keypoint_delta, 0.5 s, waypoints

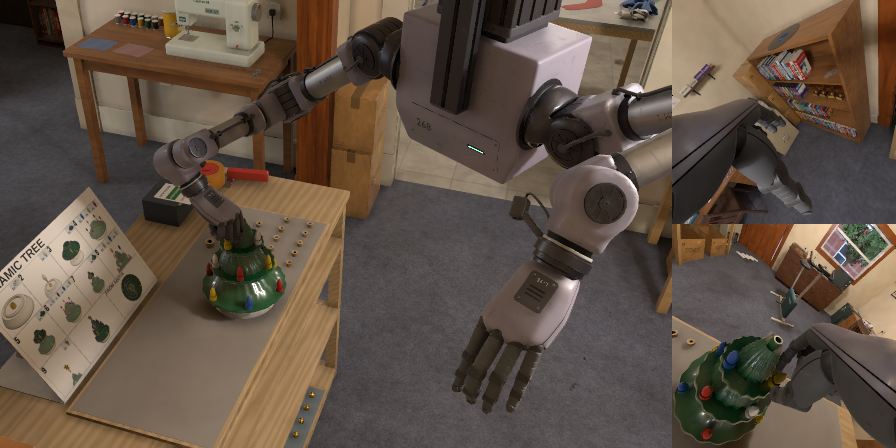R -217 995 1264, 1 100 0, 93 -1 -37, 13, tips 15 27 124, 22 66 125, 5 44 74, -11 40 66, -27 38 59. L 214 617 560, 0 100 0, 72 0 70, 96, tips 15 12 123, 26 -105 124, 5 -106 125, -16 -106 122, -40 -102 103. Base. Camera 2083, 2 60 80, 100 -4 0

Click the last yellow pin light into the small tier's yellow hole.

R500501496497500502505500499t500500500i500500500m500500499r500500500l500500500 B500500500
